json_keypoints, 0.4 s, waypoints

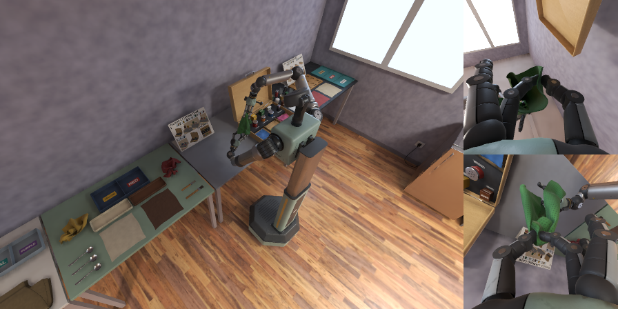R 545 -42 481, 16 14 -98, -65 76 0, 0, tips 0 -12 144, 23 77 145, 0 4 142, -23 78 145. L 599 -1 228, 42 -80 43, 88 47 1, 0, tips 0 8 145, 23 -82 144, 0 -5 148, -23 -82 144. Base. Camera -487 985 1618, 50 -41 -76, -64 -77 -1
{"right": {"points": [525.7, -58.0, 598.6, 551.9, -49.1, 481.4, 538.9, -33.9, 481.4], "thumb": [0.0, -12.3, 143.9], "index": [23.0, 77.4, 145.1], "middle": [0.0, 3.6, 142.0], "ring": [-23.0, 77.5, 145.4]}, "left": {"points": [549.2, 95.1, 175.8, 608.2, 4.0, 228.1, 590.5, -5.3, 227.9], "thumb": [0.0, 8.3, 145.5], "index": [23.0, -82.3, 143.8], "middle": [0.0, -5.3, 147.9], "ring": [-23.0, -81.8, 143.5]}, "base": [0.0, 0.0, 0.000]}

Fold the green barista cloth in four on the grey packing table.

{"right": {"points": [521.6, -70.5, 595.5, 550.3, -60.0, 479.0, 537.3, -44.8, 478.9], "thumb": [0.0, 4.3, 135.1], "index": [23.0, 77.1, 145.3], "middle": [0.0, -15.7, 131.3], "ring": [-23.0, 77.2, 145.5]}, "left": {"points": [542.1, 127.8, 214.5, 602.4, 28.6, 246.8, 584.5, 19.7, 246.7], "thumb": [0.0, -14.2, 133.1], "index": [23.0, -78.4, 145.3], "middle": [0.0, 29.6, 124.8], "ring": [-23.0, -78.8, 144.5]}, "base": [0.0, -0.6, 0.000]}
